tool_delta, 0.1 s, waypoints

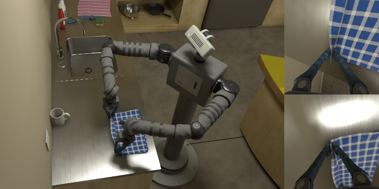R -74 1543 1165, 1 100 1, 98 -1 21, 3. L -16 1538 903, -32 94 -7, 93 33 19, 3. Camera 1567, 6 75 66, 100 -8 0

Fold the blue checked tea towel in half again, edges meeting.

R499494502501500500540 L499493499500500500527
